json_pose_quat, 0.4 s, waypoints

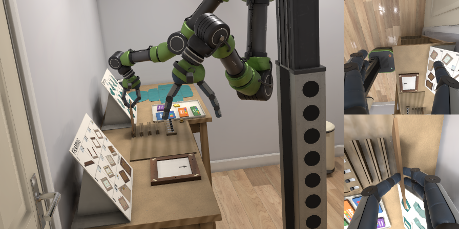R 587 -471 954, 17 0 -99, 99 0 17, 0, tips 0 -8 145, 12 8 147, -12 8 146. L 358 496 1158, 2 2 -100, 99 -14 2, 126, tips 0 75 145, 12 -74 147, -12 -74 147. Base. Camera 447 1669 1502, -3 -96 -28, -99 6 -11
{"right": {"position": [0.587, -0.471, 0.954], "rotation": [0.061, 0.704, 0.705, 0.059], "gripper": 0.000, "thumb": [0.000, -0.008, 0.145], "index": [0.012, 0.008, 0.147], "middle": [-0.012, 0.008, 0.146]}, "left": {"position": [0.358, 0.496, 1.158], "rotation": [0.001, -0.755, -0.656, -0.014], "gripper": 0.126, "thumb": [0.000, 0.075, 0.145], "index": [0.012, -0.074, 0.147], "middle": [-0.012, -0.074, 0.147]}, "base": [0.000, 0.000, 0.000]}

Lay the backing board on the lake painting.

{"right": {"position": [0.576, -0.324, 0.968], "rotation": [0.158, 0.688, 0.691, 0.156], "gripper": 0.001, "thumb": [0.000, 0.004, 0.138], "index": [0.012, -0.003, 0.142], "middle": [-0.012, -0.002, 0.142]}}
